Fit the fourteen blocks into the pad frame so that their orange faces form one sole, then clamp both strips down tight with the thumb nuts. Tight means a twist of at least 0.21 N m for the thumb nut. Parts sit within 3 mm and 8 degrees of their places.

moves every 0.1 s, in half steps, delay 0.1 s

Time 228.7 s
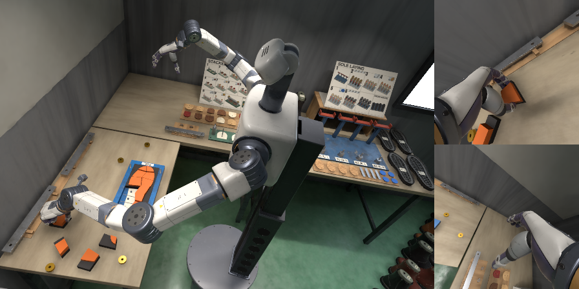C543 R466658539500600500403500524096t515488623i521606624m504606625r487607622l472604602e551653570 L384758390500600500600500496041t515482624i524425625m507427625r490459562l479460556e477681350

Lm499509498l501499498
Lr500500497l500500498
hold
Lt502482497r500499497l500500498
hold
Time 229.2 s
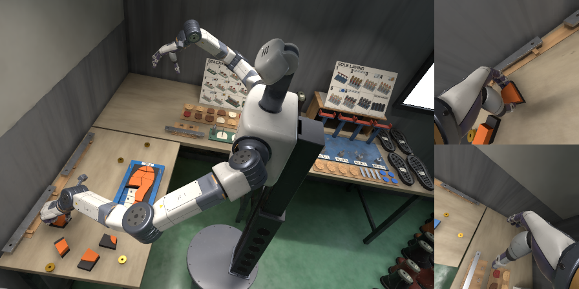C543 R466658539500600500403500524096t515488623i521606624m504606625r487607622l472604602e551653570 L384758390500600500600500496041t515482624i524425625m506428625r490459558l479460553e477681350

L500498500
L500494500r499499498l500499499
L500488500
L500478500e496484488
L500468500
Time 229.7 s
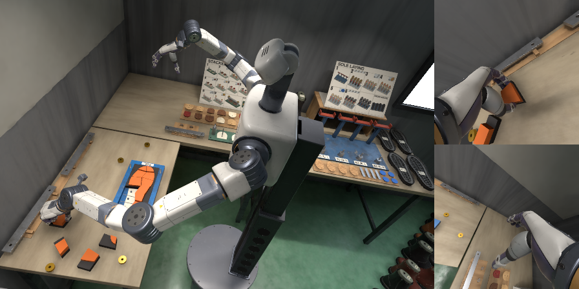C543 R466659539500600500403500524096t515488623i521606624m504606625r487607622l472604602e551653570 L384756390500600500600500496041t515482624i524425625m506428625r490458556l478459551e476680349

L500456500
L502448499
L511444508
L525446519
